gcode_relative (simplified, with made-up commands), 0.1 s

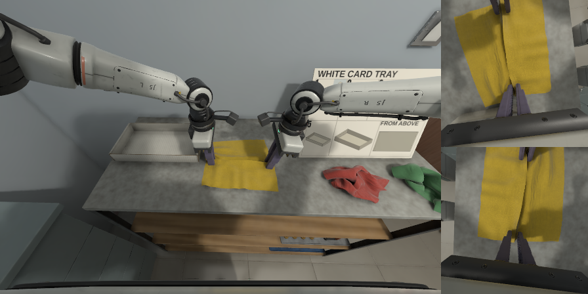R 463 -174 909, 1 9 -100, 100 -7 0, 16. L 476 33 909, 0 -9 -100, -100 7 0, 10. Base. Head 0 49. Camera 148 0 1352, 66 0 -75, 0 -100 0

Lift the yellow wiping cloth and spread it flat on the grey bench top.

T1 G91 G1 X-0.2 Y0.0 Z0.0 A0.0 B0.5 C0.0 S17.2
T2 G91 G1 X0.1 Y0.0 Z0.0 A0.0 B0.4 C-0.1 S17.5
